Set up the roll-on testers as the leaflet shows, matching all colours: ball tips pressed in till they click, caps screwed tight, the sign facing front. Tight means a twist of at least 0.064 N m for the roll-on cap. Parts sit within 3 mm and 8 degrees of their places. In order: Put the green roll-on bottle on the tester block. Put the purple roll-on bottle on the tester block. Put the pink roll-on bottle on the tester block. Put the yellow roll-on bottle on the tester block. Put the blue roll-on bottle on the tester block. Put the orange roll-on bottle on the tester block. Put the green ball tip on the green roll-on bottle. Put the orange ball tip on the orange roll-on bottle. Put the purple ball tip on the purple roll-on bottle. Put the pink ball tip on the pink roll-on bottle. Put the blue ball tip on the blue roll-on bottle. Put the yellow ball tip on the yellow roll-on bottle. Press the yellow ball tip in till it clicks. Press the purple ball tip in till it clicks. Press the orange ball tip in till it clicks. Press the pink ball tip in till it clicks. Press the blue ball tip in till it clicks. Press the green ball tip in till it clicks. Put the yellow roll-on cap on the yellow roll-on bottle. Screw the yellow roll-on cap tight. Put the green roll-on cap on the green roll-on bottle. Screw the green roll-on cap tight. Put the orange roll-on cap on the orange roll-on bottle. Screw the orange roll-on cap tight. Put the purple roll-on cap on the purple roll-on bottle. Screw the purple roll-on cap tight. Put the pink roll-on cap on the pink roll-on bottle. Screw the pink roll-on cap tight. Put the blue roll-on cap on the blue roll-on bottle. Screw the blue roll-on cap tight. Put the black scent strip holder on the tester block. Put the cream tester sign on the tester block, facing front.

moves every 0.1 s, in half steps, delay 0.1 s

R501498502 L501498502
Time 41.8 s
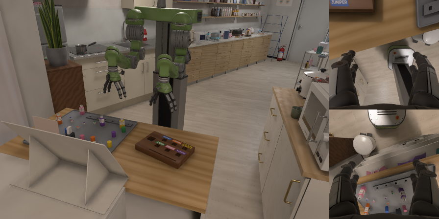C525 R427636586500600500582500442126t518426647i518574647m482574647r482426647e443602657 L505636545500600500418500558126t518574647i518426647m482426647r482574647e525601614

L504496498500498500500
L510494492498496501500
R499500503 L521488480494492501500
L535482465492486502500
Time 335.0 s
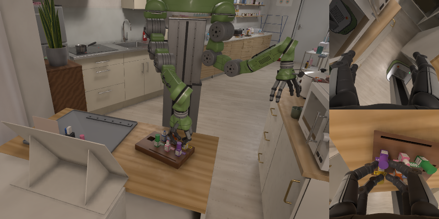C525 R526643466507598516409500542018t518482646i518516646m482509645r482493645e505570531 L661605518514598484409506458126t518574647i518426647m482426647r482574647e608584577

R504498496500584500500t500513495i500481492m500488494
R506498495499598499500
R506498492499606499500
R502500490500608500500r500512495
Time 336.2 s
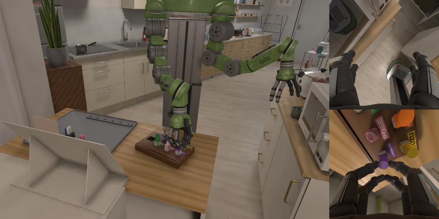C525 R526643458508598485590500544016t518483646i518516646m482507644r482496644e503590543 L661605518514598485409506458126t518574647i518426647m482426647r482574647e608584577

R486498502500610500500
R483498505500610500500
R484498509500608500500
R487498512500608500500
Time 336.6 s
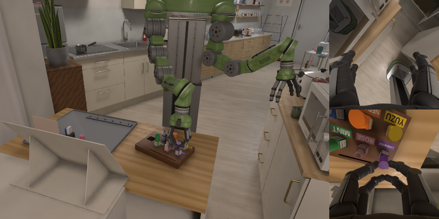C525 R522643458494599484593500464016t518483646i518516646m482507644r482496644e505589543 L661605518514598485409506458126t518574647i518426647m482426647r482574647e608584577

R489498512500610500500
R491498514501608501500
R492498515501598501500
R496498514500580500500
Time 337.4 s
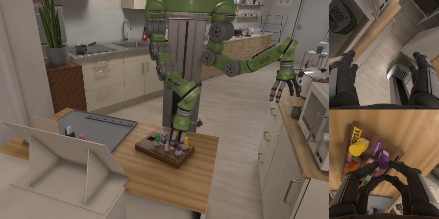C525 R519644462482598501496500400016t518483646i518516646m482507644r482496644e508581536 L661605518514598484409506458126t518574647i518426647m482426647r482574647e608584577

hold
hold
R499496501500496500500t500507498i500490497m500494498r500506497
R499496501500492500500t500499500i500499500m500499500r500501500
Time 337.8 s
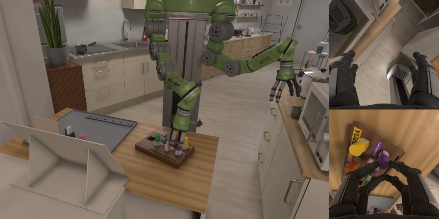C525 R519644463483598501495500400016t518483646i518516646m482507644r482496644e508582536 L661605518514598485409506458126t518574647i518426647m482426647r482574647e608584577

R497498503500490500500i500501500m500501500r500499500
R497498503499490499500t500499500i500501500m500501500r500498500
R497496500499480499500t500499499i500502499m500502499
R499496499500466500500t500498500i500502500m500502500r500497500
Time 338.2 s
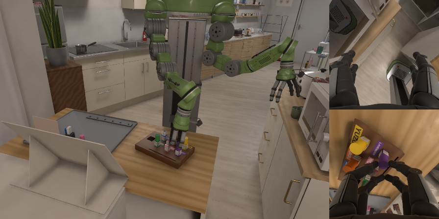C525 R519643462483598500502500400020t518481647i518518647m482509645r482494645e508582537 L661605518514598485409506458126t518574647i518426647m482426647r482574647e608584577

R499494496500444500500t500494500i500506500m500511501r500488501
R502494493500424500500i500505500m500512501r500485501
R505496493500406500500t500498500m500511501r500487501
R507498493500394500500m500506501r500493501
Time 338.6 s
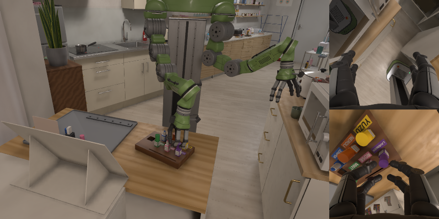C525 R520643460484598493542500409030t518476646i518522647m482517645r482484645e508585539 L661605518514598485409506458126t518574647i518426647m482426647r482574647e608584577

R507498493500390500500m500503501r500496501
R509498495499388499500m500502501
R511500498499388499500
R513500502500388500500
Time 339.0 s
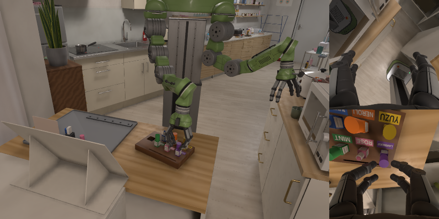C525 R522642458495598484595500469031t518476646i518523646m482523646r482477646e505589543 L661605518514598485409506458126t518574647i518426647m482426647r482574647e608584577

R511498504500388500500
R512498508500388500500
R511496509499388499500
R508498512500388500500
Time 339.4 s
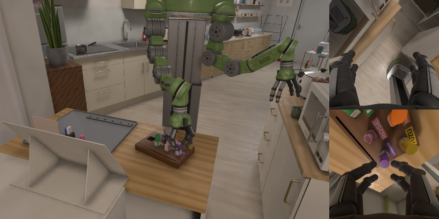C525 R526643458509599485586500551031t518476646i518523646m482523647r482477646e503589543 L661605518514598485409506458126t518574647i518426647m482426647r482574647e608584577

R505498514500388500500
R502498517500388500500
R500498518500388500500
R499498517501388499500
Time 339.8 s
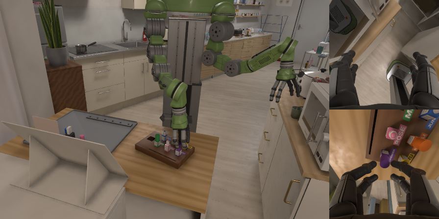C525 R528643461517599497518500598031t518476646i518523646m482523647r482477646e502584539 L661605518514598484409506458126t518574647i518426647m482426647r482574647e608584577

R495498515501388499500
R491498516499388499500
R489496515499388499500
R487496512500386500500
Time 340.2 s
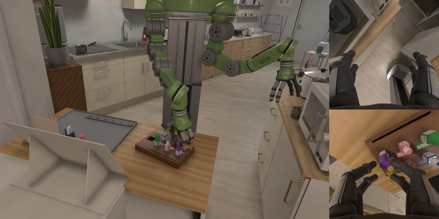C525 R527643465514598511438500579031t518476646i518523646m482523647r482477646e503575534 L661605518514598484409506458126t518574647i518426647m482426647r482574647e608584577

R484498509500388500500
R484502509499392499500e513476491
R487502506499412499500e512494495 Le500498497
R490502504500436500500
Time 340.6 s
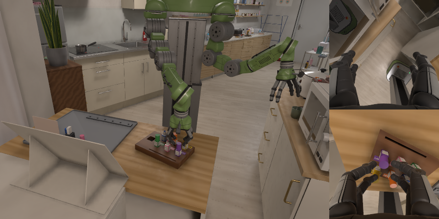C525 R524643466501598518400500506031t518476646i518523646m482523647r482477646e506567530 L662605518514598484409506458126t518574647i518426647m482426647r482574647e608584577

R493500504499466501500
hold
hold
R497496503
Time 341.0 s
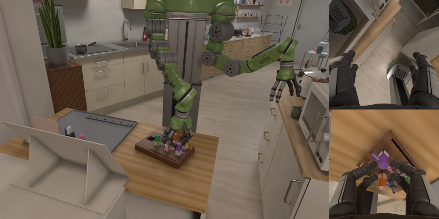C525 R523644466496598517403500476031t518476646i518523646m482523647r482477646e507567530 L661605518514598485409506458126t518574647i518426647m482426647r482574647e608584577

Rt500502500i500498500m500497500r500502500
Rt500504500i500496500m500495500r500504500
R498498504t500504500i500496500m500495500r500504500
Rt500504500i500496500m500495500r500504500
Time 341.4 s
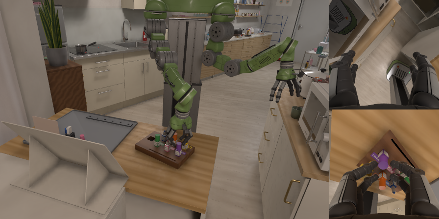C525 R523644466496598517403500476026t518479646i518521646m482520647r482479646e507566530 L661605518514598485409506458126t518574647i518426647m482426647r482574647e608584577

Rt500504500i500496500m500495500r500504500
Rt500504500i500496500m500495500r500504500
Rt500499500i500496500m500495500r500504500
Rt500499500i500501500m500495500r500504500
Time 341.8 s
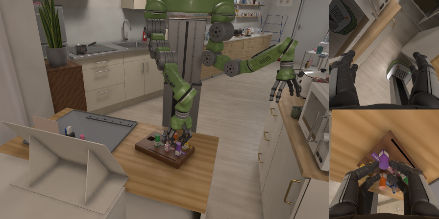C525 R523643466496599517403500476019t518482647i518518647m482515647r482483646e507566530 L661605518514598484409506458126t518574647i518426647m482426647r482574647e608584577

Ri500501500m500496500r500504500
Rr500505500
Rt500501500i500498500r500501500
Rt500508497i500488496m500490495r500509496
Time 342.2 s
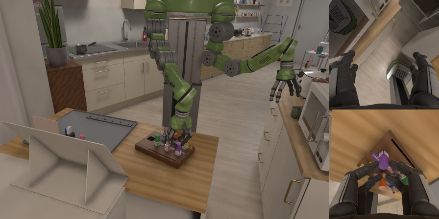C525 R523644466496599517403500477021t518481647i518519647m482510647r482488646e507566530 L661605518514598485409506458126t518574647i518426647m482426647r482574647e608584577

R498498504500502500500t500515494i500478491m500480490r500518491
R501498504500514500500t500519492i500473488m500476487r500523488
R504496504500532500500i500475488m500481489
R505498506500556500500
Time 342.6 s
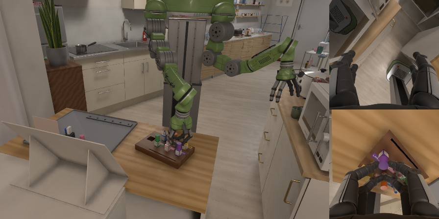C525 R523643466497598517401500484016t518483646i518515646m482503644r482493644e507566530 L661605518514598484409506458126t518574647i518426647m482426647r482574647e608584577

R507500505500576500500m500481490r500519490
R510498502499594499500
R511498498499608499500
R510498496500614500500
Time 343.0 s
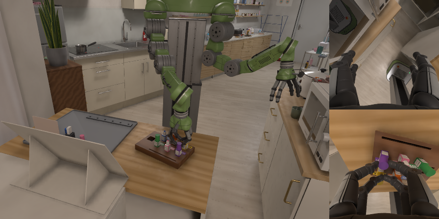C525 R526644466507599515411500545016t518483646i518515646m482503644r482493644e505572531 L661605518514598485409506458126t518574647i518426647m482426647r482574647e608584577

R507498493500614500500
R506500489500614500500
R504500489501614499500
R499500487500616500500
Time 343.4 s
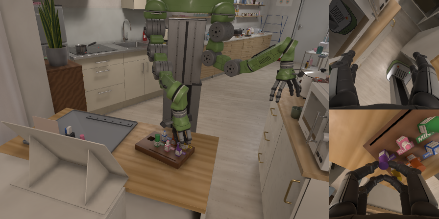C525 R528644463516599504476500597016t518483646i518515646m482503644r482493644e502581536 L661605519514598485409506458126t518574647i518426647m482426647r482574647e608584577

R497498487500616500500
R494498490500614500500
R489500491500614500500
R488500492500616500500
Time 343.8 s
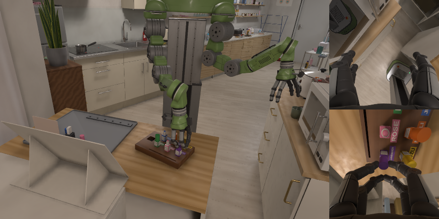C525 R527644460514599491559499581016t518483646i518515646m482503644r482493644e502588541 L661605518514598485409506458126t518574647i518426647m482426647r482574647e608584577

R486498493500616500500
R485498498500616500500
R483500502500614500500
R483500505500614500500
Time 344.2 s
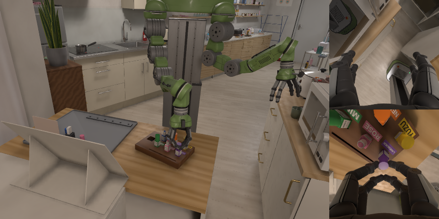C525 R524644458502599483600499506016t518483646i518515646m482503644r482493644e504591543 L661605518514598485409506458126t518574647i518426647m482426647r482574647e608584577

R484498506501616501500
R484498509501616501500
R487498512500612500500
R489498512499600501500
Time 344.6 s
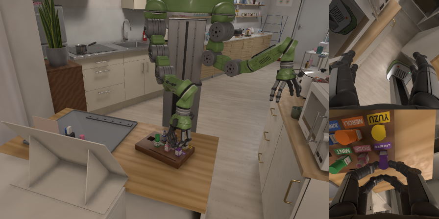C525 R521644459488599489569500428016t517483646i518515646m482503644r482493644e506589541 L662605518514598484409506458126t518574647i518426647m482426647r482574647e608584577

R491498511499586501500
R494498511500568500500t501514494i500482492m500485491r500516492
R494498511500554500500t500515494i500481492m500482490r500518491
R494500508500544500500t500513494i500480491m500481489r500519490
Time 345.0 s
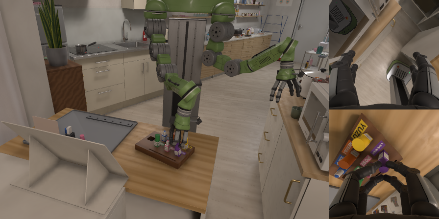C525 R520644461483599497517500401007t519488644i518511644m482503644r482493644e508585538 L662605518514598484409506458126t518574647i518426647m482426647r482574647e608584577

R494500508500534500500t500512495i500479490m500480489r500521489
R493500507501518499500i500479490m500479489
R493500507t499510496i500480490
R493500507501500501500t499508496
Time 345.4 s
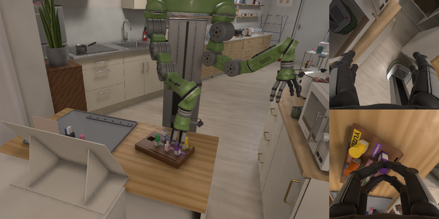C525 R520644462484599500496500400000t519495642i518507644m482503644r482493644e508582536 L662605518514598485409506458126t518574647i518426647m482426647r482574647e608584577

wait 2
Ri500483491m500480488r500521489
Rt500501499i500491495m500489493r500513493
Rt500489503i500506501m500507500r500496500
Rt500481504i500517503m500520502r500484502
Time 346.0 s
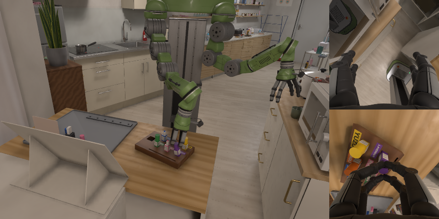C525 R520644462483599501496500400000t519495642i518506644m482503644r482493645e509582536 L662605518514598485409506458126t518574647i518426647m482426647r482574647e608584577

Ri500520503m500520502r500483502
Rt500490502i500519503
Ri500509501m500507501
Ri500502500
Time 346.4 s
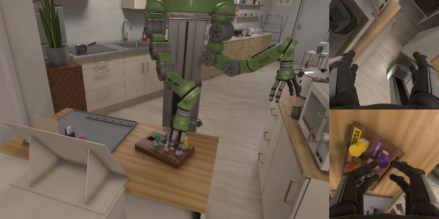C525 R519644462483598501496500400032t519476646i518524646m482522646r482478646e508582536 L661605518514598484409506459126t518574647i518426647m482426647r482574647e608584577

R500496503i500498500
R501484501499502499500
R499470501500500497500i500498500
R478460506503488497500
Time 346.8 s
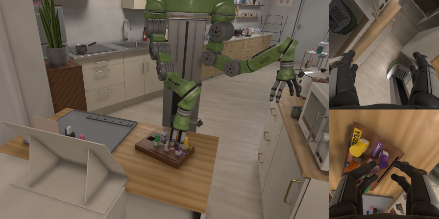C525 R520643462483599501495500400034t519475647i518526647m482525647r482475646e508582536 L662605518514598485409506458126t518574647i518426647m482426647r482574647e608584577

R451460511504470496500
R420476518507448493500
R394492522509432492500
R384500526508424491500
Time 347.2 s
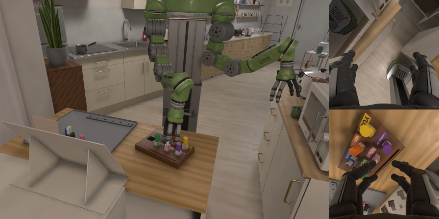C525 R511636464486599500518503402034t519475647i518525647m482525647r482475646e503585539 L662605518514598485409506458126t518574647i518426647m482426647r482574647e608584577

R384500526506420492500
R385500527506420492500
R388500527505420493500
R389502529503420495500
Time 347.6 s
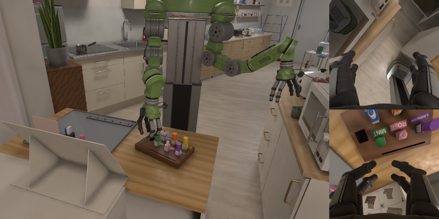C525 R486636469493600498570503428034t519475647i518525647m482525647r482475646e489591545 L661605518514598485409506458126t518574647i518426647m482426647r482574647e608584577

R390502530502422493500
R390500533502422493500
R390498533498420494500
R392498535495420494500
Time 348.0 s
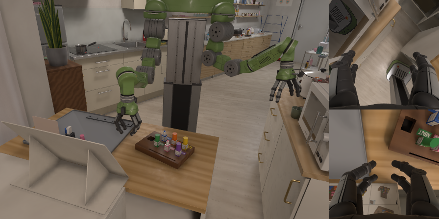C525 R462636475500600498598499480034t519475647i518525647m482525647r482475646e477592550 L661605518514598484409506458126t518574647i518426647m482426647r482574647e608584577

R391498537495420494500
R393496539495422494500
R391498540493422495500
R391498543492420497500
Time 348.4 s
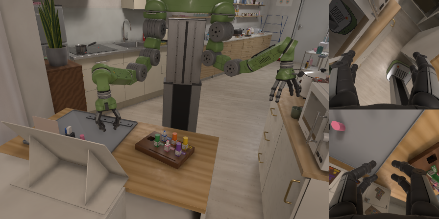C525 R438636482508600496592494539034t519475647i518525647m482525647r482475646e465589554 L661605519514598484409506458126t518574647i518426647m482426647r482574647e608584577

R391500543489422496500
R395512542488426495500
R407532540489434496500
R435552529492454499500
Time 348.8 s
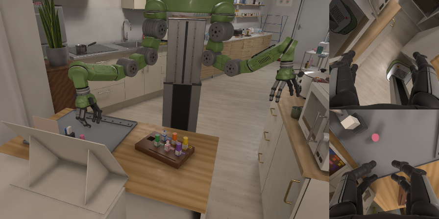C525 R415637491515599495554496584034t519475647i518525647m482525647r482475646e452583556 L661605518514598484409506459126t518574647i518426647m482426647r482574647e608584577

R466566516494474500500
R490554506
R500534503
R503516500
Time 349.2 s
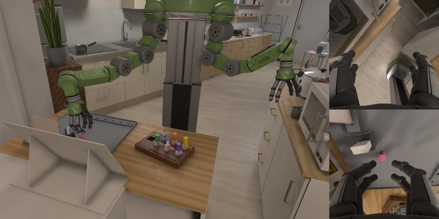C525 R405649495518598495533499594034t519475647i518525647m482525647r482475646e445583556 L661605518514598484409506458126t518574647i518426647m482426647r482574647e608584577

hold
R503498503499500501500
hold
hold
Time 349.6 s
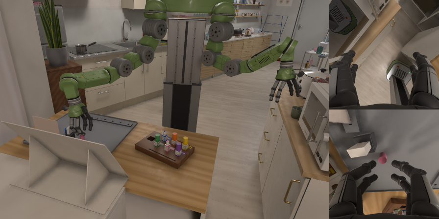C525 R405652495517598494533500594034t519475647i518525647m482525647r482475646e445584556 L661605518514598484409506458126t518574647i518426647m482426647r482574647e608584577

hold
hold
R503498500
R504498499
hold
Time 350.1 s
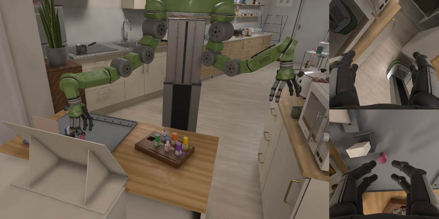C525 R405652495517598494533500594034t519475647i518525647m482525647r482475646e446585557 L661605518514598485409506458126t518574647i518426647m482426647r482574647e608584577

R501498501
hold
hold
R500504500
R501512499
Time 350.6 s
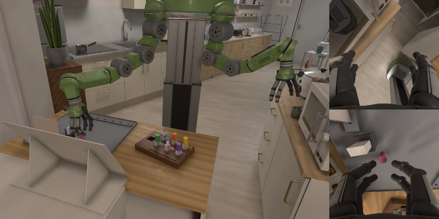C525 R405652495517598494533500594034t519475647i518525647m482525647r482475646e446584556 L661605518514598484409506458126t518574647i518426647m482426647r482574647e608584577

R503520497499498501500
R501526499500498503500
R501524501
R501516501
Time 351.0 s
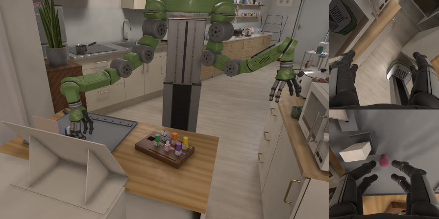C525 R405657494516599495532500595034t519475647i518525647m482525647r482475646e446585555 L661605518514598484409506458126t518574647i518426647m482426647r482574647e608584577

hold
R501500501
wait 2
Rt500504500i500497500m500497500r500502500
Rt500506500i500495500m500495500r500504500
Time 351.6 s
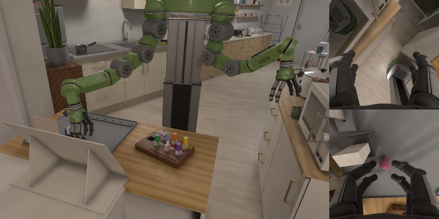C525 R406659494516599495532500595034t519475647i518525647m482525647r482475646e445585555 L661605519514598484409506458126t518574647i518426647m482426647r482574647e608584577

Rt500506500i500495500m500495500r500504500
Rt500506500i500495500m500495500r500504500
Rt500506500i500495500m500495500r500504500
Rt500506500i500495500m500495500r500504500
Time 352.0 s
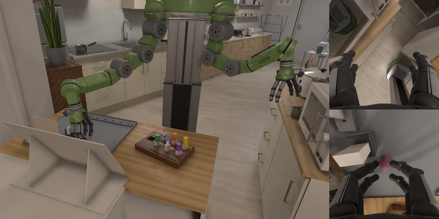C525 R405659494516599495532500595022t519482647i518520647m482519647r482479646e445585555 L661605518514598484409506458126t518574647i518426647m482426647r482574647e608584577

Rt500501500i500499500m500494500r500504501
Rm500494500r500504500
Rm500495500r500505500
Ri500499499r500506500
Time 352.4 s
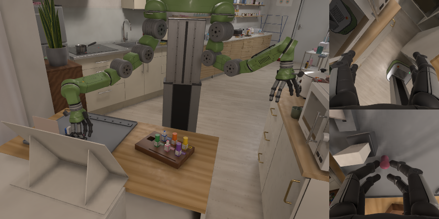C525 R405659494516599495532500595020t519484648i518520647m482513647r482484647e445585555 L661605518514598484409506458126t518574647i518426647m482426647r482574647e608584577

Rr500505500
R501496501t500506498i500493498m500495498r500504498
R501492501t499510496i500488496m500490496r500507496
R501486501t499512495i500484494m500487494r500510494
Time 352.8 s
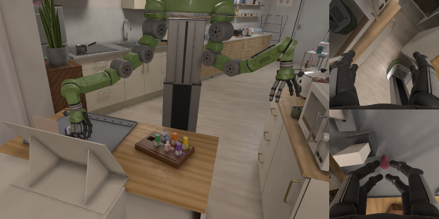C525 R405658494516599495532500595019t519484647i518520647m482509647r482490646e445585555 L661605518514598484409506458126t518574647i518426647m482426647r482574647e608584577

R501482504m500491495r500508496
R503472503t500510496i500484495m500492496
R503466503
R501470501
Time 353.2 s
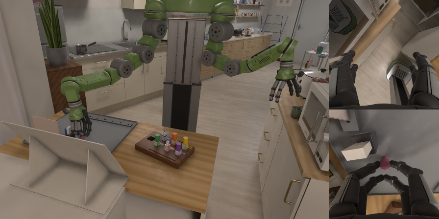C525 R406655494516599494532500595017t518486647i518519646m482504644r482493644e446585556 L661605518514598485409506458126t518574647i518426647m482426647r482574647e608584577

R501480501
R501488501
hold
hold
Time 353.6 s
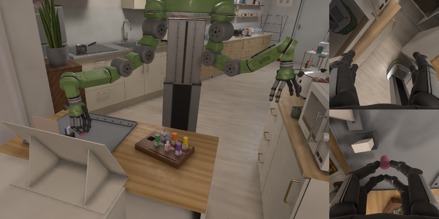C525 R406650494516599495532500595017t518486647i518519647m482504644r482493644e446584556 L661605519514598484409506458126t518574647i518426647m482426647r482574647e608584577

hold
R503486503
R504468502500498500500
R514442501500494500500
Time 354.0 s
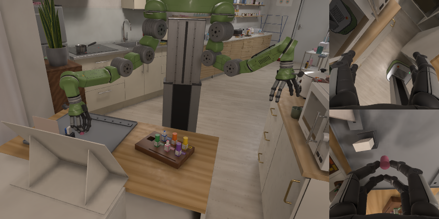C525 R406648494516599495532500595017t518486647i518519647m482504644r482493644e446584556 L661605518514598485409506458126t518574647i518426647m482426647r482574647e608584577

R530424498499486501500
R567434491500472503500
R603454486501458504500i499484494
R621476483500448506500i499484494
